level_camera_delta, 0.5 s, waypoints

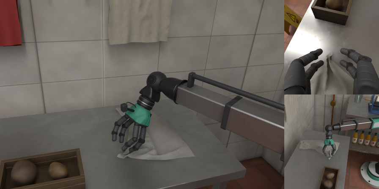R -35 578 743, -43 85 -31, -59 0 81, 46, tips 18 -31 147, 18 31 147, -18 31 147, -18 -31 147. Camera 1350, 2 46 89, 100 -5 0

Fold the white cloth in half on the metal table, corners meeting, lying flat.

R488519489510513484484t500509499i500488498m500487497r500513497
